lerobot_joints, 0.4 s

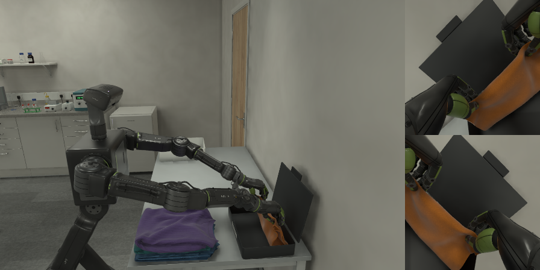R joints 79 13 -102 42 48 -23 49, 765 -110 124, 35 2 -94, 91 22 34, 4, tips 20 42 123, 26 60 126, 5 62 124, -12 54 121, -28 58 109. L joints 80 8 -106 44 37 -31 69, 756 74 123, 35 2 -94, -93 13 -35, 2, tips 16 -39 124, 23 -56 127, 3 -56 126, -13 -49 122, -27 -49 110. Torso joints 467. Base. Camera 401 -1132 852, 5 95 -30, 100 -6 -2
{"right_j1.pos": 79.1, "right_j2.pos": 12.9, "right_j3.pos": -101.9, "right_j4.pos": 41.8, "right_j5.pos": 48.2, "right_j6.pos": -23.2, "right_j7.pos": 49.3, "right_grip.pos": 5, "right_thumb_x.pos": 20.1, "right_thumb_y.pos": 41.8, "right_thumb_z.pos": 123.3, "right_index_x.pos": 26.1, "right_index_y.pos": 60.3, "right_index_z.pos": 125.8, "right_middle_x.pos": 4.9, "right_middle_y.pos": 62.1, "right_middle_z.pos": 124.4, "right_ring_x.pos": -11.8, "right_ring_y.pos": 54.3, "right_ring_z.pos": 120.6, "right_little_x.pos": -28.0, "right_little_y.pos": 57.7, "right_little_z.pos": 109.3, "left_j1.pos": 80.4, "left_j2.pos": 8.4, "left_j3.pos": -106.2, "left_j4.pos": 44.2, "left_j5.pos": 37.2, "left_j6.pos": -31.4, "left_j7.pos": 68.5, "left_grip.pos": 2, "left_thumb_x.pos": 16.0, "left_thumb_y.pos": -39.2, "left_thumb_z.pos": 124.1, "left_index_x.pos": 22.5, "left_index_y.pos": -56.3, "left_index_z.pos": 127.1, "left_middle_x.pos": 3.2, "left_middle_y.pos": -56.5, "left_middle_z.pos": 126.0, "left_ring_x.pos": -13.2, "left_ring_y.pos": -49.3, "left_ring_z.pos": 122.3, "left_little_x.pos": -27.5, "left_little_y.pos": -49.3, "left_little_z.pos": 109.6, "t1.pos": 467.2, "forward.pos": 0.0, "left.pos": 0.0, "turn_left.pos": 0.0}

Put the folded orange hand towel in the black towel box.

{"right_j1.pos": 79.0, "right_j2.pos": 15.3, "right_j3.pos": -104.8, "right_j4.pos": 47.3, "right_j5.pos": 56.5, "right_j6.pos": -27.7, "right_j7.pos": 46.0, "right_grip.pos": 0, "right_thumb_x.pos": 20.5, "right_thumb_y.pos": 75.1, "right_thumb_z.pos": 104.1, "right_index_x.pos": 20.0, "right_index_y.pos": 38.4, "right_index_z.pos": 116.1, "right_middle_x.pos": 4.1, "right_middle_y.pos": 54.5, "right_middle_z.pos": 120.7, "right_ring_x.pos": -11.6, "right_ring_y.pos": 52.1, "right_ring_z.pos": 119.7, "right_little_x.pos": -28.0, "right_little_y.pos": 57.7, "right_little_z.pos": 109.3, "left_j1.pos": 79.5, "left_j2.pos": 11.0, "left_j3.pos": -106.2, "left_j4.pos": 50.2, "left_j5.pos": 45.3, "left_j6.pos": -35.9, "left_j7.pos": 63.7, "left_grip.pos": 1, "left_thumb_x.pos": 20.5, "left_thumb_y.pos": -76.9, "left_thumb_z.pos": 103.2, "left_index_x.pos": 18.5, "left_index_y.pos": -29.8, "left_index_z.pos": 114.7, "left_middle_x.pos": 4.8, "left_middle_y.pos": -45.1, "left_middle_z.pos": 120.3, "left_ring_x.pos": -12.7, "left_ring_y.pos": -47.1, "left_ring_z.pos": 121.3, "left_little_x.pos": -27.4, "left_little_y.pos": -49.7, "left_little_z.pos": 109.6, "t1.pos": 467.8, "forward.pos": 0.0, "left.pos": 0.2, "turn_left.pos": 0.0}
